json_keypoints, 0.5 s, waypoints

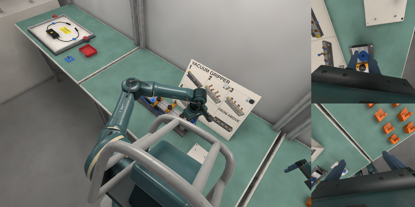R 386 -350 276, 0 0 -100, -55 -83 0, 110. L 478 109 124, 0 -1 -100, -89 45 0, 28. Base. Camera -25 -32 923, 48 37 -80, 61 -79 0
{"right": {"points": [385.8, -349.8, 396.4, 422.2, -295.7, 276.5, 350.4, -404.1, 276.3]}, "left": {"points": [478.3, 109.6, 244.3, 456.3, 119.7, 124.3, 499.4, 97.9, 124.3]}, "base": [0.0, 0.0, 0.000]}

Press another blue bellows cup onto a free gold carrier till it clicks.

{"right": {"points": [385.9, -350.0, 396.3, 422.3, -296.0, 276.4, 350.4, -404.3, 276.2]}, "left": {"points": [539.3, 227.8, 287.0, 529.7, 229.2, 166.9, 549.3, 225.1, 167.0]}, "base": [0.0, 0.1, 0.000]}
